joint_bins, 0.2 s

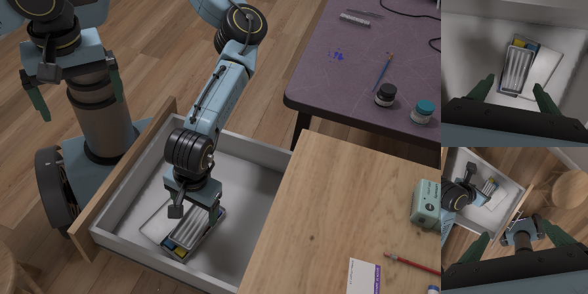R joints 90 14 -73 93 -89 107 -101, 421 -14 359, 0 0 -100, 0 -100 0, 110. L joints 63 21 -79 68 66 -82 -6, 524 136 74, 0 0 -100, -79 -61 0, 82. Torso joints 155. Camera 943 28 810, -59 24 -77, 37 93 0

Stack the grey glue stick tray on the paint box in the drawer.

128 128 128 128 128 128 128 255 138 133 134 143 133 112 134 190 128
